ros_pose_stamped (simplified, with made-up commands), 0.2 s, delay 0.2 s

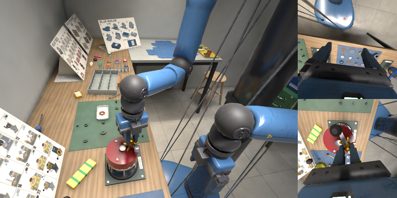R 350 32 170, 0 0 -100, -98 -22 0, 19. L 159 202 192, 0 0 -100, 0 100 0, 94. Base. Camera 407 399 645, -22 -76 -61, -97 21 9
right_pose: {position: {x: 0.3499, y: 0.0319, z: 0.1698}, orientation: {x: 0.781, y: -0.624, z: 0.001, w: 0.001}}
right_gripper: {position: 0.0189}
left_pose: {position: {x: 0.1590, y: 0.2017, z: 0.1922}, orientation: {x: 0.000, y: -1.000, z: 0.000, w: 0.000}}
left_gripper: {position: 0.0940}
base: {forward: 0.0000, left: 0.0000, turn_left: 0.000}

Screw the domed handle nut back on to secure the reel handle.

right_pose: {position: {x: 0.3508, y: 0.0326, z: 0.1696}, orientation: {x: 0.439, y: -0.898, z: 0.000, w: 0.000}}
right_gripper: {position: 0.0000}
left_pose: {position: {x: 0.1592, y: 0.2018, z: 0.1922}, orientation: {x: 0.000, y: -1.000, z: 0.000, w: 0.000}}
